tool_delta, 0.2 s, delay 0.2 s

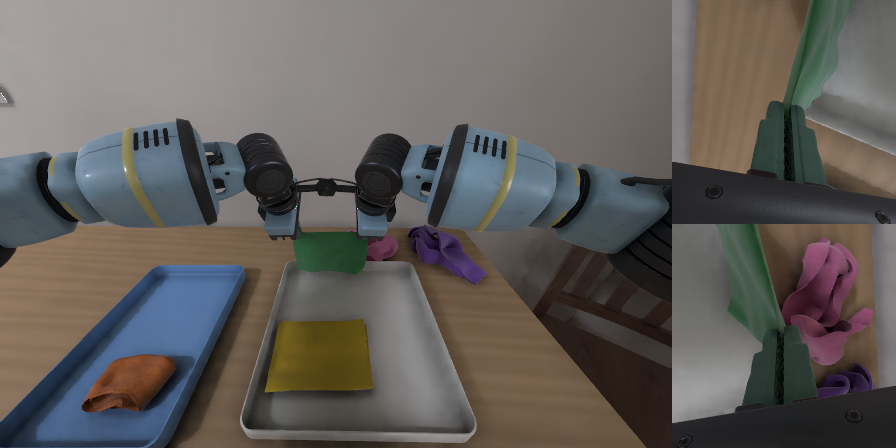R 58 286 418, -6 88 47, 1 -47 88, 3. L -90 286 420, 8 88 47, -1 47 -88, 3. Base. Head 0 32. Camera 1197, 0 53 85, 100 0 0

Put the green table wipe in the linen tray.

R499468511500500500499 L499533511500500500497 B500500500
